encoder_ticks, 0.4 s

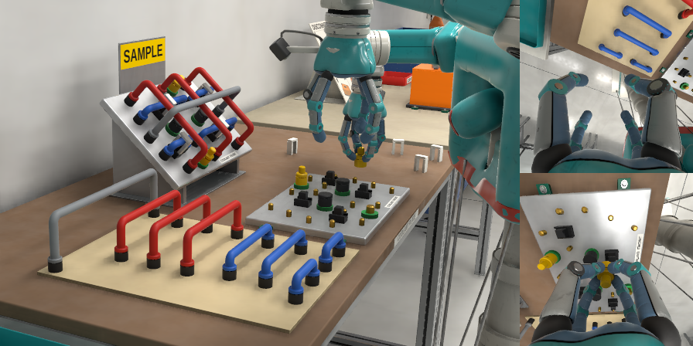R joints 70 54 -60 138 89 -96 -12, 296 -175 98, 0 0 -100, -31 95 0, 17, tips 0 -12 122, 12 0 121, 0 18 123, -19 0 122. L joints 98 80 -73 113 -67 96 10, 398 299 253, 0 -1 -100, 71 -71 0, 70, tips 0 42 123, 41 0 123, 0 -42 123, -41 0 123. Torso joints 436. Base. Camera 520 1317 477, -1 -96 -27, -100 0 3
2849,2668,1361,3615,3058,953,1911,17,0,-12,122,12,0,121,0,18,123,-19,0,122,3168,2959,1219,3328,1286,3140,2163,70,0,42,123,41,0,123,0,-42,123,-41,0,123,436,0,0,2048

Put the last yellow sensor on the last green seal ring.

2917,2488,1319,3532,3041,934,1999,2,-1,10,108,-15,3,101,-4,-18,97,17,2,95,3168,2958,1219,3328,1287,3140,2163,70,0,41,124,42,0,123,0,-42,123,-42,0,123,436,0,0,2048
